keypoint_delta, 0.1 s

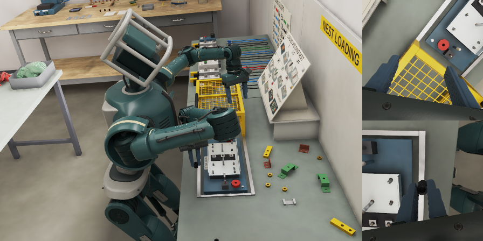R -36 882 1101, 3 99 -14, -98 0 -19, 15. L 173 773 1399, 7 98 -16, -92 0 -39, 70. Base. Camera 986, -6 52 85, 99 11 0

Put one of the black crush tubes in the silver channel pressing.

R514489517490500501519500501 B500500500
